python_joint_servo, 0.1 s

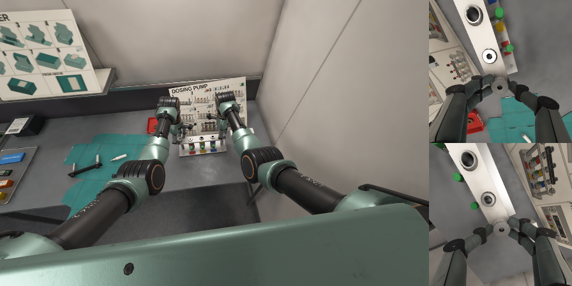R joints 41 -13 47 -10 -88 31, 613 -113 117, 0 0 -100, 93 -37 0, 24, tips 0 -21 146, 12 20 147, -12 20 147. L joints 42 -13 46 -10 -88 -12, 613 110 117, 0 0 -100, -93 37 0, 24, tips 0 22 145, 12 -19 147, -12 -20 147. Torso joints 908. Base. Head -7 57. Camera 125 -9 806, 54 -7 -84, -13 -99 0
right.servo_j([0.718, -0.224, 0.812, -0.166, -1.536, 0.535])
right.gripper.move(0.024)
right.move_thumb(0.000, -0.021, 0.146)
right.move_index(0.012, 0.020, 0.147)
right.move_middle(-0.012, 0.020, 0.147)
left.servo_j([0.725, -0.231, 0.797, -0.177, -1.535, -0.215])
left.gripper.move(0.024)
left.move_thumb(0.000, 0.022, 0.145)
left.move_index(0.012, -0.019, 0.147)
left.move_middle(-0.012, -0.020, 0.147)
torso.move(0.908)
base.move(0.000, 0.000, 0.000)
head.move(-0.126, 0.996)

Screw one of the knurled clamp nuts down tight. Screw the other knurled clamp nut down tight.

right.servo_j([0.715, -0.223, 0.814, -0.166, -1.536, 0.560])
right.gripper.move(0.008)
right.move_thumb(0.000, -0.014, 0.144)
right.move_index(0.012, 0.015, 0.145)
right.move_middle(-0.012, 0.013, 0.145)
left.servo_j([0.719, -0.231, 0.809, -0.178, -1.541, -0.247])
left.gripper.move(0.009)
left.move_thumb(0.000, 0.016, 0.143)
left.move_index(0.012, -0.015, 0.145)
left.move_middle(-0.012, -0.015, 0.145)
